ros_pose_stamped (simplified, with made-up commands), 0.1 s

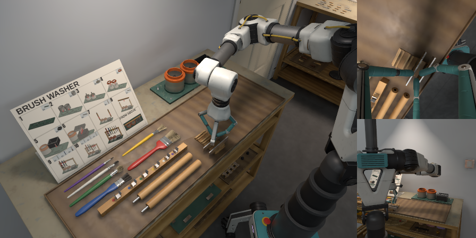R 392 -179 39, 0 0 -100, -72 70 0, 14, tips 0 -14 167, 12 7 167, -12 7 167. Base. Camera 532 499 851, 0 -70 -72, -100 -2 2
pose: {position: {x: 0.3924, y: -0.1785, z: 0.0395}, orientation: {x: 0.389, y: -0.921, z: -0.001, w: 0.001}}
gripper: {position: 0.0144}
thumb: {thumb_x: 0.0000, thumb_y: -0.0137, thumb_z: 0.1674}
index: {index_x: 0.0116, index_y: 0.0070, index_z: 0.1671}
middle: {middle_x: -0.0119, middle_y: 0.0066, middle_z: 0.1673}
base: {forward: 0.0000, left: 0.0000, turn_left: 0.000}

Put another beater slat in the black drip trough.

pose: {position: {x: 0.3933, y: -0.1785, z: 0.0283}, orientation: {x: 0.389, y: -0.921, z: -0.001, w: 0.000}}
gripper: {position: 0.0146}
thumb: {thumb_x: 0.0000, thumb_y: -0.0133, thumb_z: 0.1673}
index: {index_x: 0.0115, index_y: 0.0069, index_z: 0.1670}
middle: {middle_x: -0.0122, middle_y: 0.0066, middle_z: 0.1674}
base: {forward: 0.0000, left: 0.0001, turn_left: 0.000}
